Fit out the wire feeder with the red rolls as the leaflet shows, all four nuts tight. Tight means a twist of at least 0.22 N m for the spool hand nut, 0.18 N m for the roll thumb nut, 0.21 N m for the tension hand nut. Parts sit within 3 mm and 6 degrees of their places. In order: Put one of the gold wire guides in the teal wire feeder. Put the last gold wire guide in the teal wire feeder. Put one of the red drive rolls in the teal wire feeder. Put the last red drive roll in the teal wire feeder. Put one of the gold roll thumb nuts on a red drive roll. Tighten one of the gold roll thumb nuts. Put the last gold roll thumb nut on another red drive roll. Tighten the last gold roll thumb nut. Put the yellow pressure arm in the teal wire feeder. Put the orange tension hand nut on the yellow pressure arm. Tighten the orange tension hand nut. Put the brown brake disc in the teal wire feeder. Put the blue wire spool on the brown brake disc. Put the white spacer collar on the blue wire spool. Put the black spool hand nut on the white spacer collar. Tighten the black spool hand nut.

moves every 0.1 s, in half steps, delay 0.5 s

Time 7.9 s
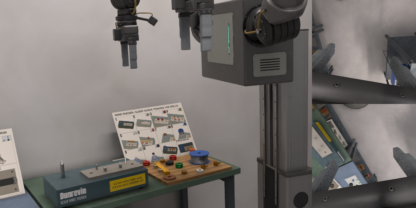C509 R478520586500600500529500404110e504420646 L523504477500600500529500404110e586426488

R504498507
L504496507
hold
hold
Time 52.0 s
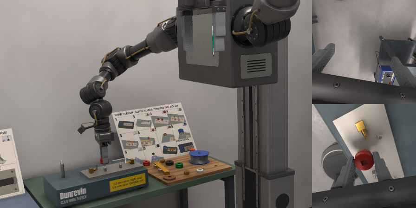C509 R443623669500600500468500595035e456525721 L525504464500600500541500409110e586426482

R501512502
R500512500
R500510500
R500510500
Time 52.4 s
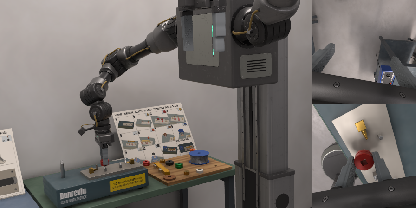C509 R443625669500600500468500595035e456526721 L525504464500600500541500409110e586426482

R500510500
R502512499
R502510499
R500510500
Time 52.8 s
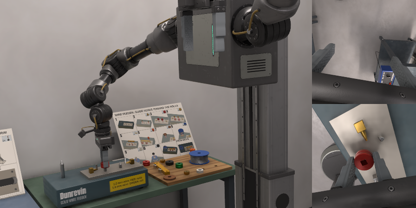C509 R443627669500600500468500595035e457527720 L525504464500600500541500409110e586426482

R501510502
R501510502
hold
hold
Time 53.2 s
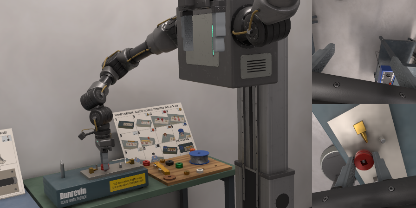C509 R443630669500600500469499595035e457528720 L525504464500600500541500409110e586426482

hold
hold
R500500500
hold
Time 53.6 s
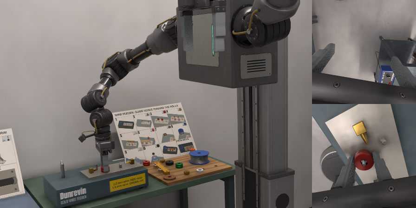C509 R443632669500600500469500595035e457529719 L525504464500600500541500409110e586426482

hold
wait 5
R500500500500500500510
hold
hold
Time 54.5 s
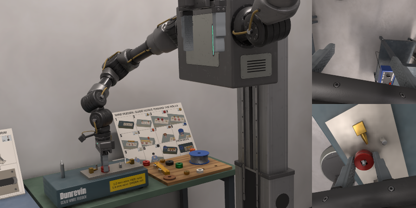C509 R443632669500600500469500595035e457530719 L525504464500600500541500409110e586426482

hold
R500496500
R500484500
R502468503
R513460523499514498500
R525462545499530498500
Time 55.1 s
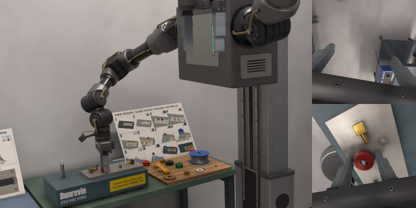C509 R443632669500600500469500595045e457530719 L525504464500600500541500409110e586426482

R538472573500546500500
R546484587500558500500
R548494595500562500500
R549502596500564500503
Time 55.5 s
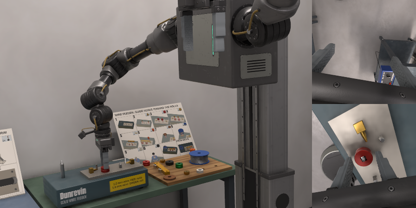C509 R443627670500600500469500595045e457528720 L525504464500600500541500409110e586426482

R551506595500564500500
R551510595500564500504
R548512595500562500500
R549516596500562500500
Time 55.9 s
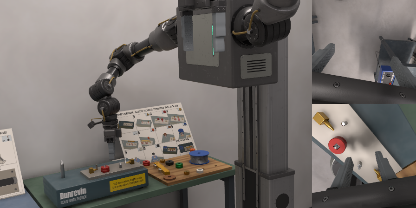C509 R451622685500600500504500600045e464521733 L525504464500600500541500409110e586426482

R549520596500562500500
R549524592500562500500
R549528592500562500500
R547532588498558501500
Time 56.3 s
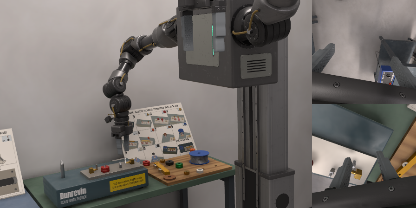C509 R463624707500600500554500584049e479510748 L525504464500600500541500409110e586426482

R544538588500556500500
R539544579500552500500
R531548560500540500500
R524548544500528500500
